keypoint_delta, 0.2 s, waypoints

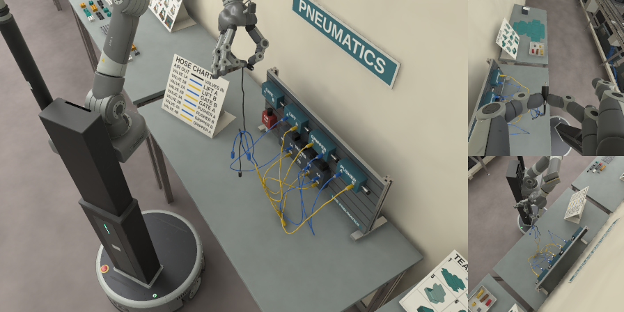R 22 752 984, 22 71 -66, -88 -15 -45, 5, tips 0 -17 159, 30 95 177, 0 12 162, -30 94 177. Base. Camera 1515, -2 76 64, 100 2 0

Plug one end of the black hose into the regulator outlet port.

R500500500495499498504500502t500522484m500465472 B500500500
